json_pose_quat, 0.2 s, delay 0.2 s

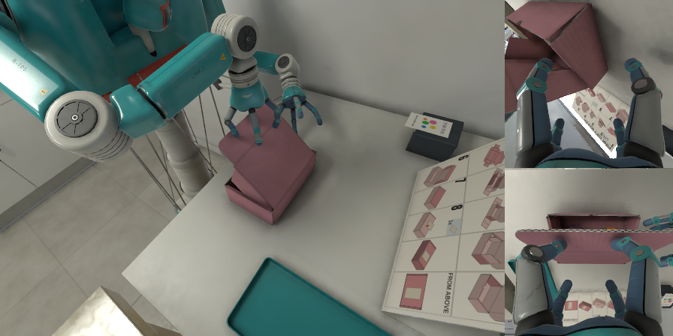R 424 -5 219, 9 0 -100, 70 71 6, 83, tips 0 -48 123, 49 0 123, 0 48 123, -48 0 123. L 440 183 98, 58 -68 -44, -28 34 -90, 126, tips 0 70 123, 70 0 124, 0 -70 123, -69 0 123. Base. Camera 720 -349 605, -45 47 -76, 80 59 -11
{"right": {"position": [0.424, -0.005, 0.219], "rotation": [0.041, 0.377, 0.925, 0.017], "gripper": 0.083, "thumb": [0.000, -0.048, 0.123], "index": [0.049, 0.000, 0.123], "middle": [0.000, 0.048, 0.123], "ring": [-0.048, 0.000, 0.123]}, "left": {"position": [0.440, 0.183, 0.098], "rotation": [0.184, -0.293, 0.796, -0.496], "gripper": 0.126, "thumb": [0.000, 0.070, 0.123], "index": [0.070, 0.000, 0.124], "middle": [0.000, -0.070, 0.123], "ring": [-0.069, 0.000, 0.123]}, "base": [0.000, 0.000, 0.000]}

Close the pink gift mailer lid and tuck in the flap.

{"right": {"gripper": 0.084, "middle": [0.000, 0.049, 0.123], "ring": [-0.049, 0.000, 0.123]}, "left": {"position": [0.446, 0.175, 0.093], "rotation": [0.183, -0.293, 0.797, -0.496], "thumb": [0.000, 0.069, 0.124], "middle": [0.000, -0.070, 0.124], "ring": [-0.070, 0.000, 0.124]}}
